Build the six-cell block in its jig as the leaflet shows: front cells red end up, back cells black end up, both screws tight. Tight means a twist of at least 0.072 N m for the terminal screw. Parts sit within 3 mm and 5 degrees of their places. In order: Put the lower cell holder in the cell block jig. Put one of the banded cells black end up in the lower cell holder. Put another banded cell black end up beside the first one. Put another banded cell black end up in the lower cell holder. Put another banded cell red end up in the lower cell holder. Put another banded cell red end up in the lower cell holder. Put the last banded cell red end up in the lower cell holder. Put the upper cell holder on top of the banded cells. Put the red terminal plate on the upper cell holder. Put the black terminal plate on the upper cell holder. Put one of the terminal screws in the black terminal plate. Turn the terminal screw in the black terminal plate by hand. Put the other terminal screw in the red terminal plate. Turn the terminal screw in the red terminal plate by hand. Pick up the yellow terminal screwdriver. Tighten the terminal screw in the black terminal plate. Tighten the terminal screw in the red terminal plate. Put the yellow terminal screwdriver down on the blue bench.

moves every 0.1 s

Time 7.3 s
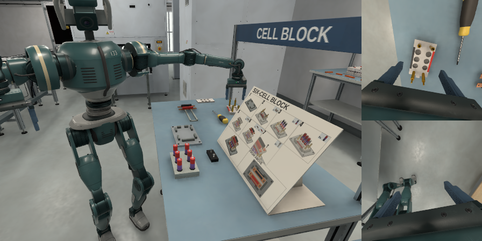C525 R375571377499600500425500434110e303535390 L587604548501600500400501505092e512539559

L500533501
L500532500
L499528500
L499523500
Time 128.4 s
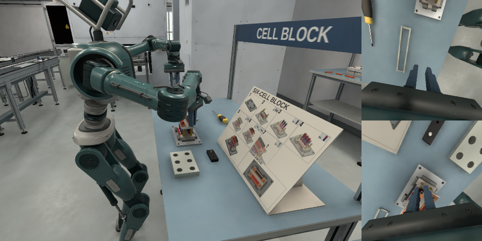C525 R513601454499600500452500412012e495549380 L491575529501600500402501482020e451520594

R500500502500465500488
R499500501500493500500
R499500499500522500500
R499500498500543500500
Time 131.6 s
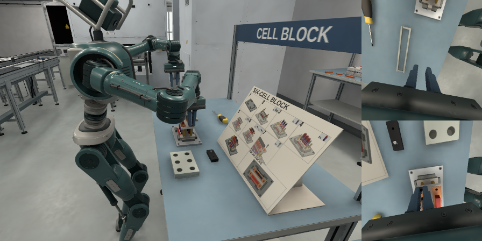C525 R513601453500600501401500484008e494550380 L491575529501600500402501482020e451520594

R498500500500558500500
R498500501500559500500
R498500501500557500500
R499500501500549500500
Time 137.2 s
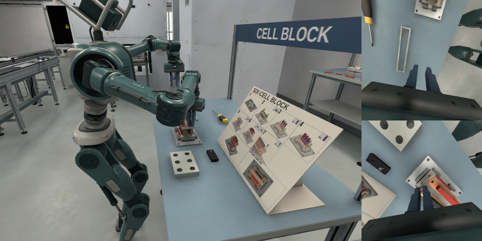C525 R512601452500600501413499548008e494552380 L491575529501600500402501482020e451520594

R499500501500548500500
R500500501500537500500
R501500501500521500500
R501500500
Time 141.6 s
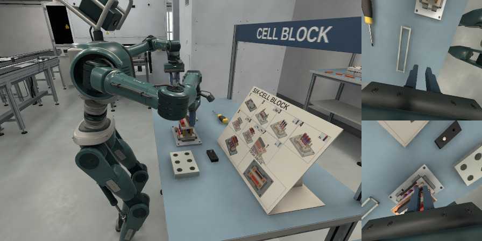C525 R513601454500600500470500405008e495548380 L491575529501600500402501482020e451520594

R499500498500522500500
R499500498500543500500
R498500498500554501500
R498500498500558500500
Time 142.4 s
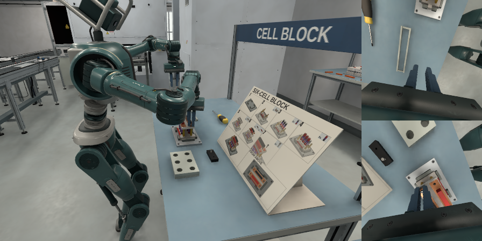C525 R512601453500600501404500528008e494551380 L491575529501600500402501482020e451521594

R499500501500557500500
R499500501500548500500
R499500501500537500500
R500500500500521500500
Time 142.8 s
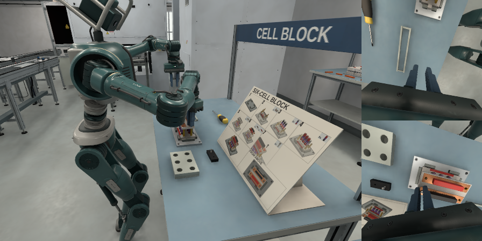C525 R511601453500600501441499580008e494552380 L491575529501600500402501482020e451521594

R500500500500507500500
hold
hold
R501500499500485500514
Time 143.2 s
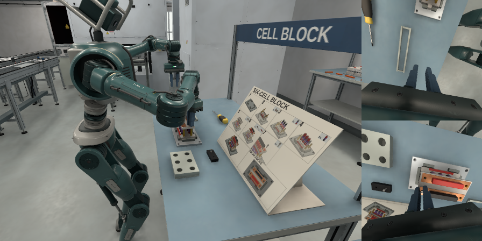C525 R511601453500600501441499580008e494553380 L491575529501600500402501482020e451521594

R501500498500469500504
R502500498500456500500
R502500498500447500500
R502500499500442500500
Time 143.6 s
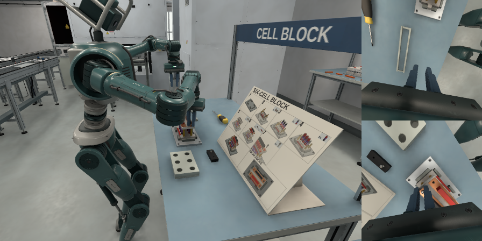C525 R512601452500600501403499523012e494551380 L491575529501600500402501482020e451521594

R502500500500441500500
R502500501500441500500
R502500501500441500500e502492501
R502500501500442500500
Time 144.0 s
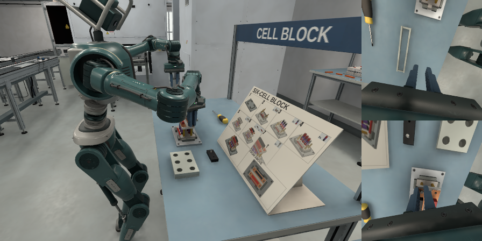C525 R513601453499600500421499439012e494549380 L491575529501600500402501482020e451521594

R502500501500444500500
R501500502500451500500
R500500502500465500488
R499500501500494500500
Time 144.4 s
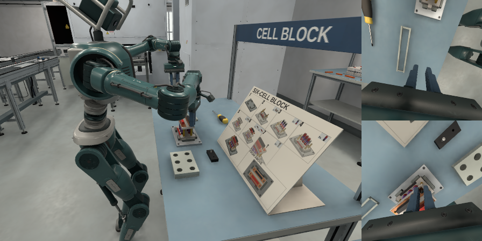C525 R513601454499600500470500404008e495548380 L491575529501600500402501482020e451521594

R499500499500522500500
R499500498500543500500
R498500498500554500500
R498500498500558500500
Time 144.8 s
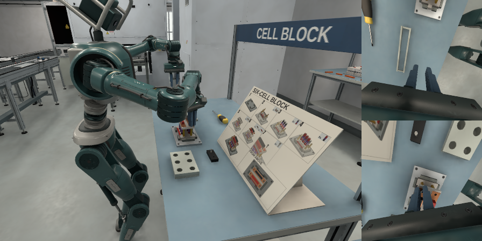C525 R513601453500600500418500443008e495549380 L491575529501600500402501482020e451521594

R498500498500559500500
R498500499500559500500e499502499
R498500499500559500500
R498500500500559500500
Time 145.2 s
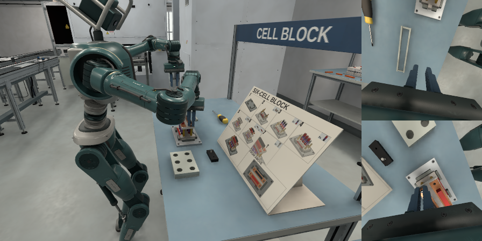C525 R512601453500600501401500517008e494551380 L491575529501600500402501482020e451520594

R498500500500557500500
R499500500500548500500
R500500500500535500514
R501500499500507500504
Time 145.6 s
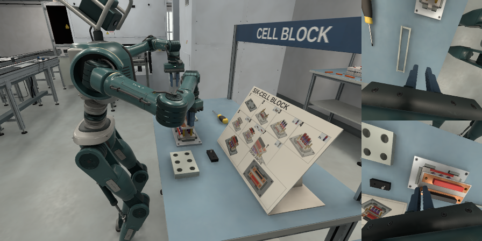C525 R511601453500600501437499578007e494553380 L491575529501600500402501482020e451520594

R501500498500478500500
R502500498499457500500
R503500498499445500500
R503500498500441500500e501492498
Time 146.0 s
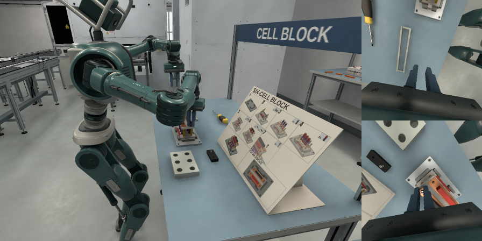C525 R512601452499600501403499522012e494552380 L491575529501600500402501482020e451520594

R503500499500441500500
R502500500500442500500
R502500501500441500500
R502500501500442500500
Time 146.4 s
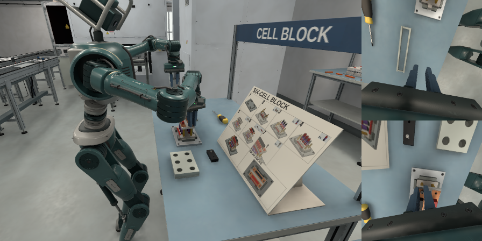C525 R513601453499600500421499439011e494549380 L491575529501600500402501482020e451521594

R501500502500443500500
R501500502500451500500
R500500502500465500488
R500500501500493500500
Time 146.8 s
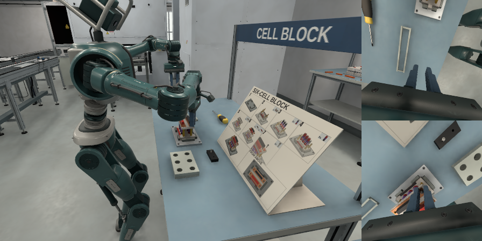C525 R513601454500600500471500404009e495548380 L491575529501600500402501482020e451521594

R499500499500522500500
R498500498500543500500e499499498
R498500498500554500500
R498500498500558500500
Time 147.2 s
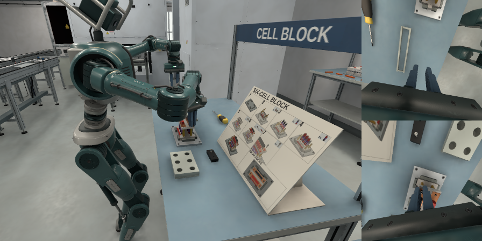C525 R513601453500600500418500443007e495548380 L491575529501600500402501482020e451521594

R498500499500559500500
R498500499500559500500
R498500500500559500500
R498500501500559500500
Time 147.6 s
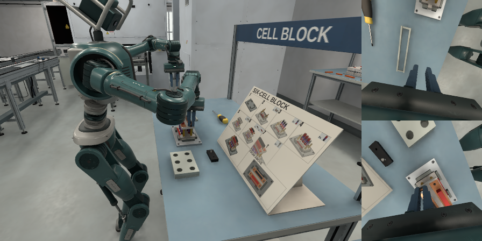C525 R512601452499600500402499517007e494551380 L491575529501600500402501482020e451521594

R499500501500557500500
R499500501500549500500
R500500501500537499500
R500500500500521499500
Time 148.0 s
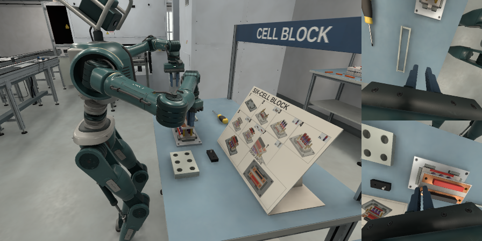C525 R511601453500600501441500580007e494553380 L491575529501600500402501482020e451521594

R501500500
hold
hold
R501500499500500500515
R501500499500500500504
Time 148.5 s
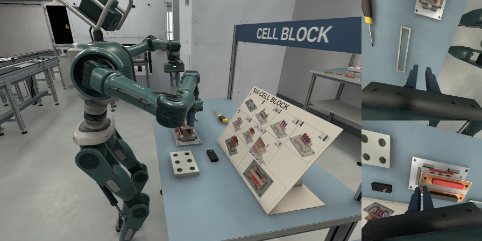C525 R511601453500600501443499582007e494553380 L491575529501600500402501482020e451521594

hold
hold
R500499500500498500500
R500498500500494500500
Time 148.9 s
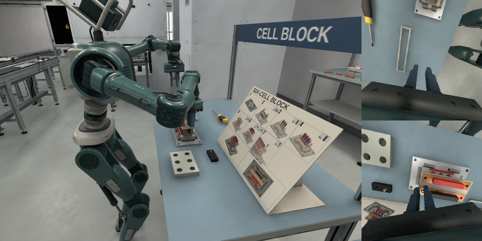C525 R511601452500600501443499582011e494553380 L491575529501600500402501482020e451521594

R500498500500493500500
R500499500
hold
hold
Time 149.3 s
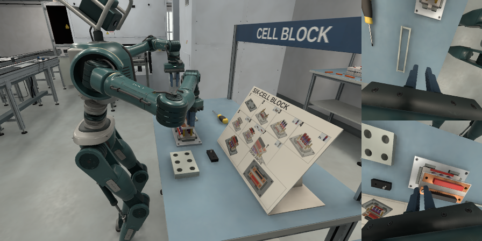C525 R511600452500600501437499578011e494553380 L491575529501600500402501482020e451521594

R500497500
R500493499
R500487499500499500500
R501484498500497500511
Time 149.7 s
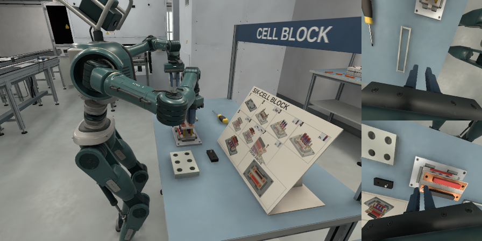C525 R512596452500600501436499577012e494551380 L491575529501600500402501482020e451521594

R503485497500492500500
R505489494500486500500e500489497
R508494490500479500500
R510498488500473500500
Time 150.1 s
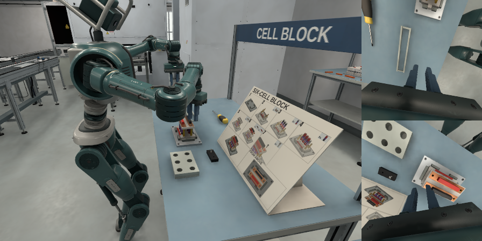C525 R514592449500600501419499559022e494548378 L491575529501600500402501482020e451521594

R510500488500472500500
R510501487500471500500
R510503487500471500500
R510505487500471500500
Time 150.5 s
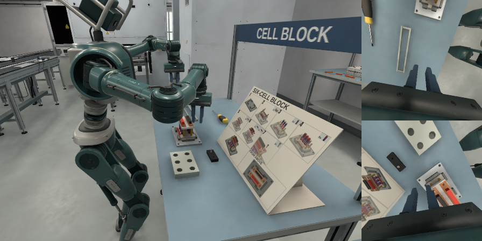C525 R518592444500600501403499524022e491547375 L491575529501600500402501482020e451521594

R510507487500471500500
R510508487500471500500
R510509487500471499500
R510509487500471499500
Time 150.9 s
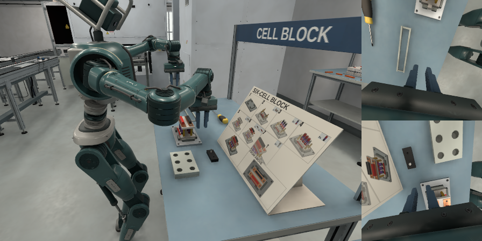C525 R523596438500600501403500475022e489547372 L491575529501600500402501482020e451521594

R510509487500471500500
R510509488500471500500
R510510487500471500500
R510510487500471500500
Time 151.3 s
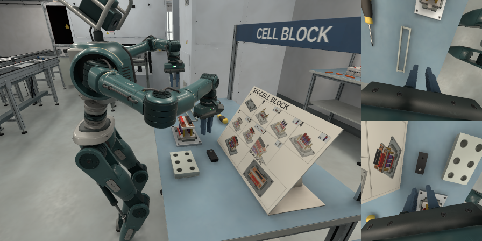C525 R527600434499600501420500440022e487548369 L491575529501600500402501482020e451521594

R510509487500471500500
R510509487500471500500
R510509488500472500500
R509509489500474500500
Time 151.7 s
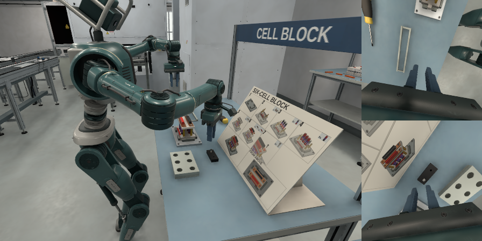C525 R531604428499600500453500412022e486548368 L491575529501600500402501482020e451521594

R507509491500480500500
R504509494500486499500
R502507497500493499500
R501504499
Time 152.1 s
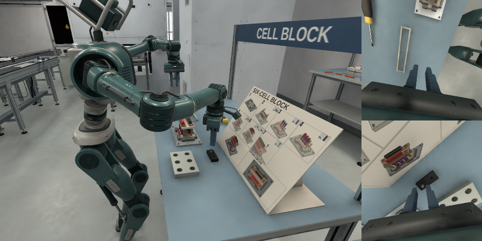C525 R533608425499600500474500404022e485549367 L491575529501600500402501482020e451521594

R500502500
hold
R500500500
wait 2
R500504500
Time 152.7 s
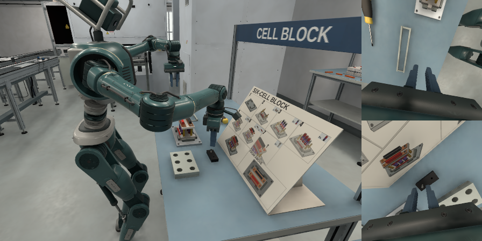C525 R534608425499600500473500404022e485549367 L491575529501600500402501482020e451521594

R500509500
R499514500
R499517499
R500514499
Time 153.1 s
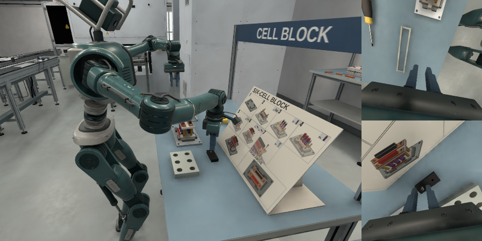C525 R533613425499600500473500404022e485551367 L491575529501600500402501482020e451521594

R500509500
R500504500
hold
hold
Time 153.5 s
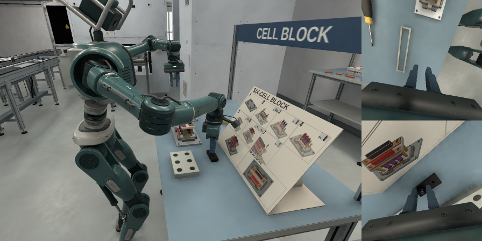C525 R533616425499600500473500404022e485552368 L491575529501600500402501482020e451521594

R500500500500499500478
hold
hold
hold
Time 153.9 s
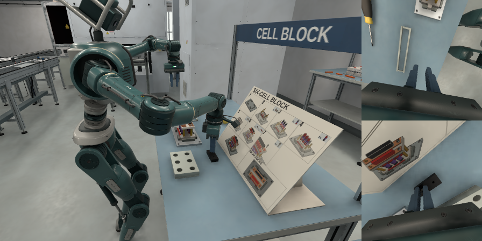C525 R533616425499600500474500403008e485552368 L491575529501600500402501482020e451521594

hold
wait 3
R500496500e502496501
R499491500e502493500
R498483501
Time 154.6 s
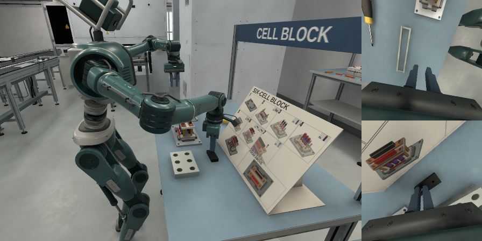C525 R533615425499600500474500403008e485551367 L491575529501600500402501482020e451521594

R497477504
R490473510
R482472516
R474473524
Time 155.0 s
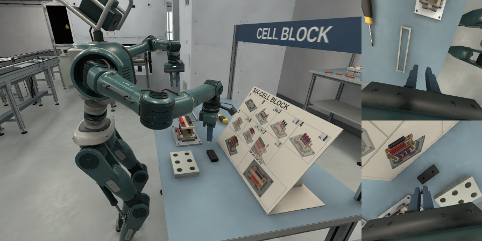C525 R529603429500600500474500403008e485547367 L491575529501600500402501482020e451521594

R469473531
R466475534
R466477533
R467483531500500501500
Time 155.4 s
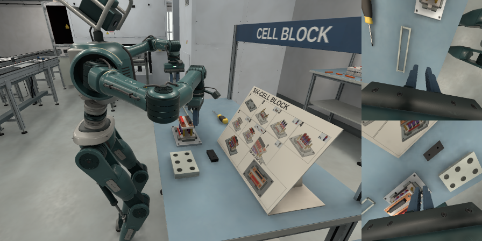C525 R514592443500600500474500403008e489545372 L491575529501600500402501482020e451521594

R471490528
R479500521
R488508513
R495513506
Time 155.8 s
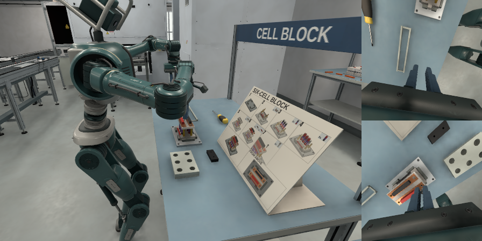C525 R505591452499600500474499403008e494546378 L491575529501600500402501482020e451521594

R499513501
R500509500
R500506500
hold
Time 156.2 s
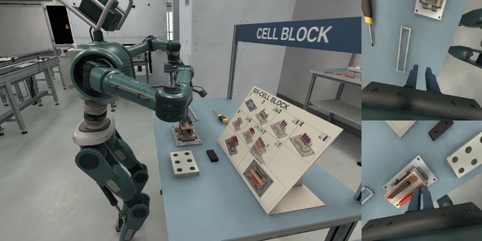C525 R504595453499600500474500403008e494548378 L491575529501600500402501482020e451521594

hold
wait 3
R501501500
R501502499
R501505499
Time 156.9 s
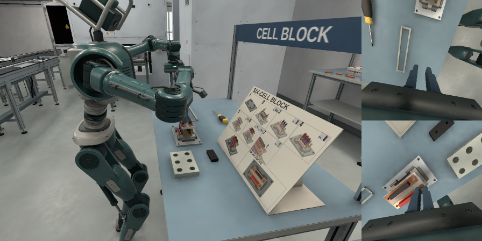C525 R505596453499600500474500403008e493548378 L491575529501600500402501482020e451521594

R500507500
R500508500
R500508500
R500507500
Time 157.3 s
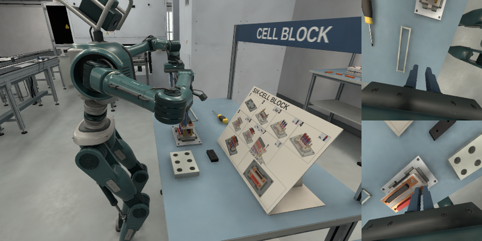C525 R505599453499600500474500403008e493549378 L491575529501600500402501482020e451521594

R500505500
hold
hold
hold
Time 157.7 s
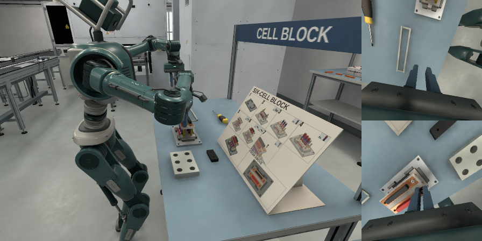C525 R505600453499600500474500403008e493550378 L491575529501600500402501482020e451521594

R500502499500515500500
R499502498500531500500
R499502498500544500500e499500499
R498501498499553500500
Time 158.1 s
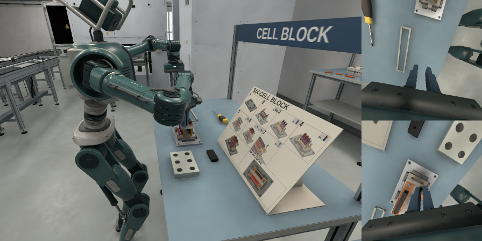C525 R505600452499600501430500428008e493550377 L491575529501600500402501482020e451521594

R498501499500558500500
R498501499500558500500
R498501500500558500500
R498501500500558500500
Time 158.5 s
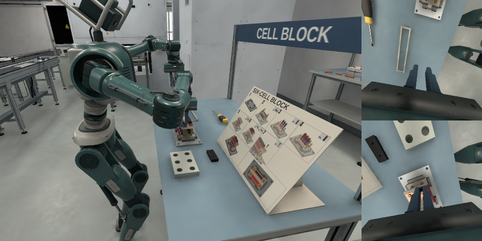C525 R504600451500600501400500507008e492552377 L491575529501600500402501482020e451521594

R499501501500558500500
R499501501500557500500
R500501501500549500500
R500501501500535500514
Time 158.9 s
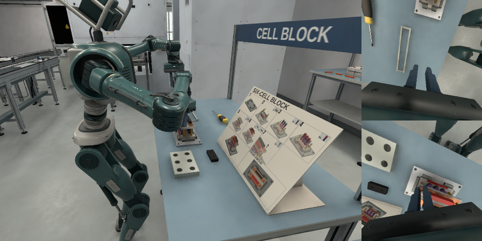C525 R503600451500600501433499574008e492555378 L491575529501600500402501482020e451521594

R501501500500507499504
R502501499500478499500
R502500499500457500500e501492498
R502500498500447500500
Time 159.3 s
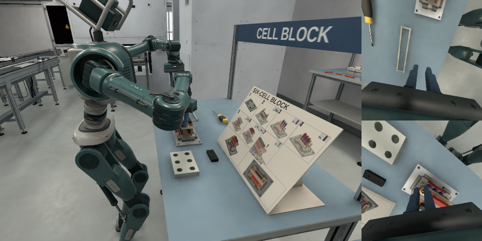C525 R504601451500600501410499543012e492554377 L491575529501600500402501482020e451521594

R502500498500443500500
R502500499500441500500
R502500500500441500500
R502500501500441500500
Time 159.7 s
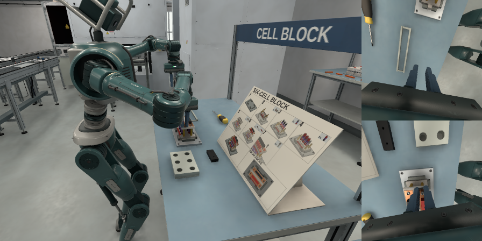C525 R504601451499600501409500458012e492552377 L491575529501600500402501482020e451521594

R502499502500442500500
R501500502500443500500
R501500502500451500500
R501500502500465500488
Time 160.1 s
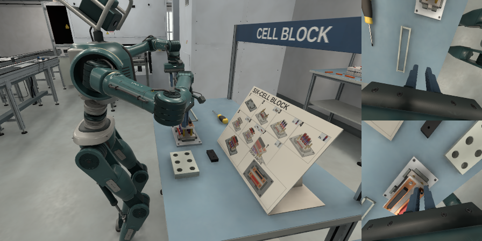C525 R505601452499600500459500409012e493550377 L491575529501600500402501482020e451521594

R500500501500494500500
R499500499500523500500e500497500
R499500498500543500500
R498500498500553500500
